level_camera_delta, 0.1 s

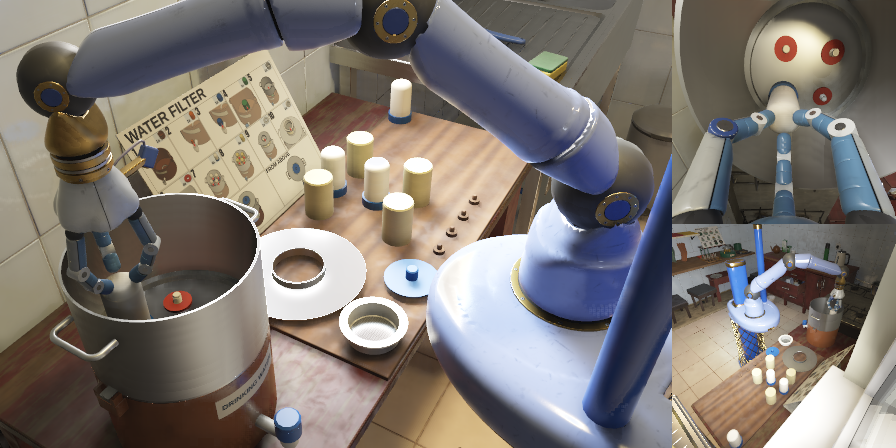R -271 528 580, 0 100 0, 54 0 -84, 25, tips 0 -20 147, 18 10 147, -18 10 147. Base. Camera 805, -1 62 79, 100 1 0

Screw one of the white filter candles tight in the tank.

R500500499500451500501t500500500i499500500m500500500 B500500500
